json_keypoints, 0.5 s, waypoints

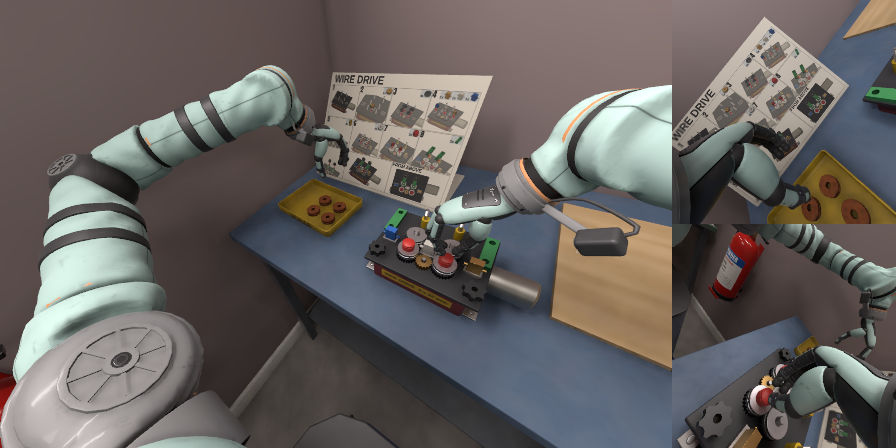R 450 57 122, 0 0 -100, -13 99 0, 6, tips 13 30 104, 20 50 105, 5 49 105. L 553 345 143, 0 1 -100, -97 22 0, 48, tips 13 -9 105, 20 -70 105, 5 -70 106. Base. Camera 191 52 415, 54 47 -70, 55 -83 -13
{"right": {"points": [449.5, 57.4, 242.2, 451.3, 43.9, 122.2, 447.9, 70.0, 122.1], "thumb": [13.1, 30.4, 103.6], "index": [19.7, 49.6, 105.0], "middle": [5.3, 49.0, 104.5]}, "left": {"points": [552.5, 344.1, 263.3, 519.4, 352.4, 143.3, 586.0, 337.1, 143.3], "thumb": [12.9, -8.7, 104.8], "index": [20.3, -69.7, 105.4], "middle": [5.4, -69.5, 105.5]}, "base": [0.0, 0.0, 0.000]}

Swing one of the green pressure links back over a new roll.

{"right": {"points": [467.4, 42.6, 242.1, 469.4, 15.7, 122.3, 465.1, 68.1, 122.0], "thumb": [12.9, 16.5, 104.9], "index": [19.9, 62.2, 105.7], "middle": [5.5, 62.4, 105.5]}, "left": {"points": [552.5, 344.2, 263.2, 519.0, 352.5, 143.2, 586.3, 337.1, 143.2], "thumb": [13.0, -8.8, 104.8], "index": [20.3, -69.9, 105.4], "middle": [5.3, -69.5, 105.5]}, "base": [-0.1, -0.1, 0.000]}
